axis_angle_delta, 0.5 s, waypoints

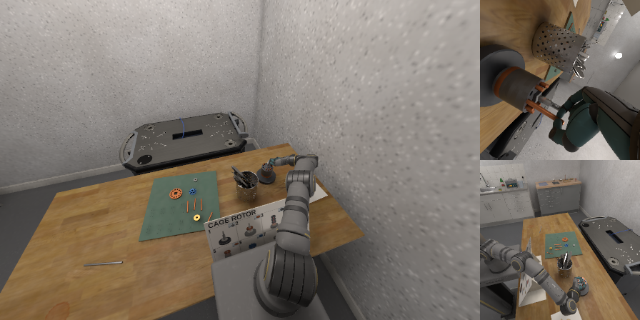R 599 -245 155, 90 13 -42, -13 99 2, 0, tips 14 30 90, 16 46 91, 5 38 52. Base. Camera 17 133 818, 67 -21 -71, -30 -95 0

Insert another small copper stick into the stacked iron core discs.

position: -0.2 0.0 -0.2; rotation: -0.25 -0.97 -0.05 0.7; thumb: 0.0 0.4 -0.2; index: 0.1 -0.4 -0.3; middle: 0.0 0.0 0.0
base: 0.0 0.0 0.0
